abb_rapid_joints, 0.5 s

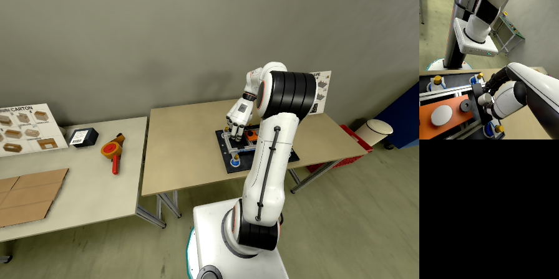R joints 20 28 90 -26 119 162, 497 -120 133, -1 -1 -100, -71 71 0, 25, tips 15 43 176, 35 87 178, 9 92 178, -14 61 79, -31 60 72. Torso joints 514. Base. Camera 16 141 725, 62 -12 -78, -19 -98 0
MoveAbsJ [19.9,27.7,89.9,-25.8,119.2,162.1], vmax, fine, tool0;
g_MoveTo 25.2;
Set_thumb [15.0,43.0,176.3];
Set_index [35.0,87.5,178.2];
Set_middle [9.0,91.5,178.3];
Set_ring [-14.3,61.1,79.3];
Set_little [-31.2,59.7,71.8];
Set_torso [514.3];
Set_base [0.0,0.0,0.0];

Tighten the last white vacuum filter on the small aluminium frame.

MoveAbsJ [20.1,24.3,85.8,-32.2,130.3,157.0], vmax, fine, tool0;
g_MoveTo 48.1;
Set_thumb [18.1,30.3,176.6];
Set_index [34.1,102.6,178.3];
Set_middle [9.0,105.1,178.3];
Set_ring [-14.3,58.1,88.3];
Set_little [-30.2,56.7,79.8];
Set_base [0.1,0.0,0.0];
